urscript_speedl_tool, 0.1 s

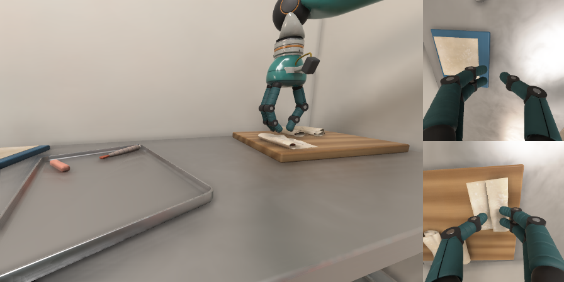R 169 45 393, 2 100 0, -97 2 -22, 21, tips 0 -20 146, 12 18 147, -12 18 147. L -420 22 204, -5 98 18, 29 19 -94, 21, tips 0 20 145, 12 -19 146, -12 -18 147. Base. Head -18 12. Camera 958, 0 21 98, 100 0 0

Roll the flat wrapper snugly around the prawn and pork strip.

speedl(in_tool([0.005, 0.002, -0.005, -0.04, 0.02, -0.03]), a=5) # right
rq_move(213) # right
set_thumb([0.000, 0.000, 0.000]) # right
set_index([0.000, 0.000, 0.000]) # right
set_middle([0.000, 0.000, 0.000]) # right
speedl(in_tool([0.000, 0.000, 0.000, 0.00, 0.00, 0.00]), a=5) # left
rq_move(211) # left
set_thumb([0.000, 0.000, 0.000]) # left
set_index([0.000, 0.000, 0.000]) # left
set_middle([0.000, 0.000, 0.000]) # left
set_base([0.000, 0.000, 0.00])
set_head([0.00, 0.00])
